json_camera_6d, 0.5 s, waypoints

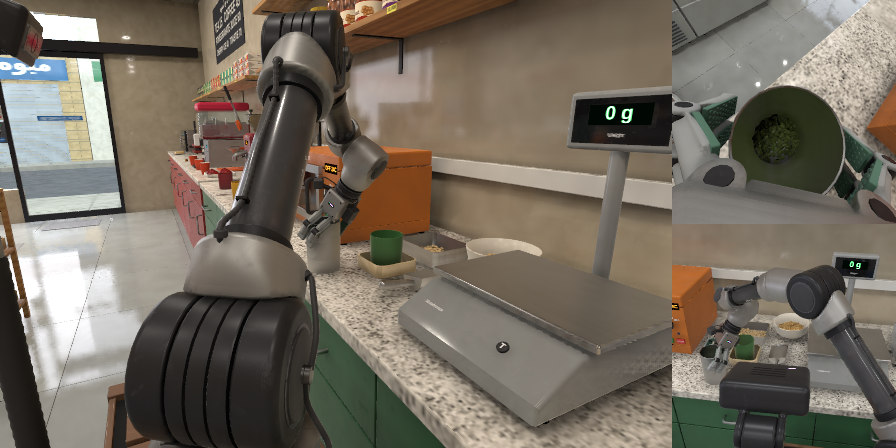R -42 31 1044, -46 72 52, 58 -21 79, 112. Camera 1255, -1 -97 -25
{"arm": {"position": [-0.042, 0.031, 1.044], "rotation": [-0.677, -0.663, 0.320, 0.576, -0.207, 0.791], "gripper": 0.112}}

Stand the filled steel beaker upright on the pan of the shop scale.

{"arm": {"position": [-0.041, 0.030, 1.044], "rotation": [-0.678, -0.664, 0.316, 0.576, -0.213, 0.789], "gripper": 0.065}}
